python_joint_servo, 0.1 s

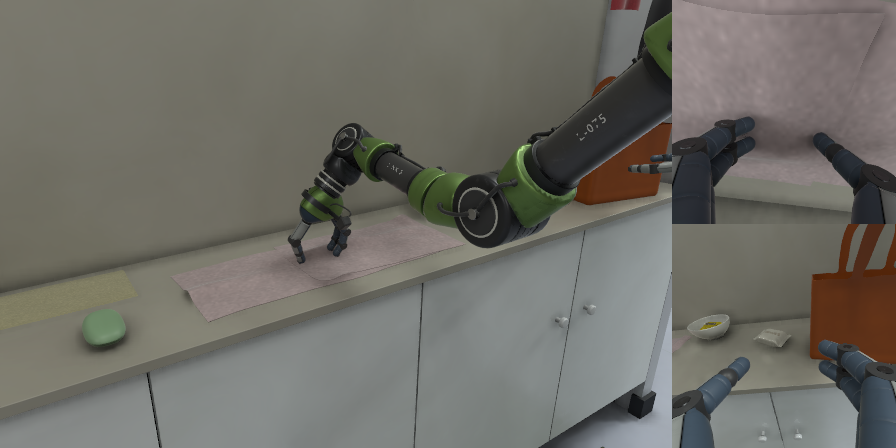R joints 57 -6 117 83 -101 29, 479 -431 152, 97 0 -24, 0 -100 0, 72, tips 0 -45 145, 12 44 147, -12 44 147. L joints 1 37 64 -37 -87 -88, 733 295 19, 24 -4 -97, 0 100 -4, 60, tips 0 39 145, 12 -38 147, -12 -37 147. Torso joints 596. Camera -109 766 436, 80 -49 -35, -53 -85 -1
right.servo_j([0.998, -0.097, 2.043, 1.451, -1.766, 0.507])
right.gripper.move(0.072)
right.move_thumb(0.000, -0.045, 0.145)
right.move_index(0.012, 0.044, 0.147)
right.move_middle(-0.012, 0.044, 0.147)
left.servo_j([0.023, 0.641, 1.110, -0.651, -1.511, -1.542])
left.gripper.move(0.060)
left.move_thumb(0.000, 0.039, 0.145)
left.move_index(0.012, -0.038, 0.147)
left.move_middle(-0.012, -0.037, 0.147)
torso.move(0.596)

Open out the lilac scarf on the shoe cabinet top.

right.servo_j([0.997, -0.097, 2.044, 1.450, -1.766, 0.509])
right.move_index(0.012, 0.043, 0.147)
left.servo_j([0.028, 0.639, 1.110, -0.639, -1.506, -1.541])
left.gripper.move(0.051)
left.move_thumb(0.000, 0.034, 0.145)
left.move_index(0.012, -0.034, 0.146)
left.move_middle(-0.012, -0.032, 0.147)
